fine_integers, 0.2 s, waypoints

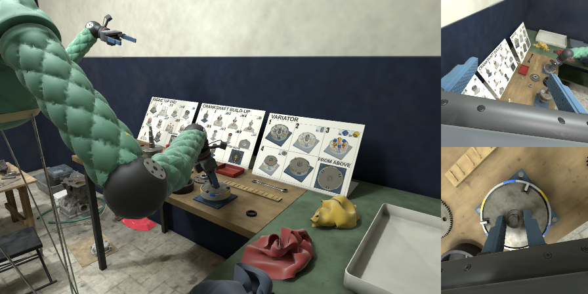R 609 -402 66, 32 -14 -94, -40 -92 0, 29. L 744 322 600, 35 -89 -30, -94 -33 -13, 110. Base. Camera -143 -1101 534, 71 63 -30, 66 -75 -1
60861,-40213,6585,29547,-6210,5292,2886,74391,32222,60011,16808,-13230,13606,11000,0,0,0

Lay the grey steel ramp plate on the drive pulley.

60820,-40200,6562,29549,-6219,5279,4028,74404,32194,60017,16803,-13235,13614,11000,-2,1,2
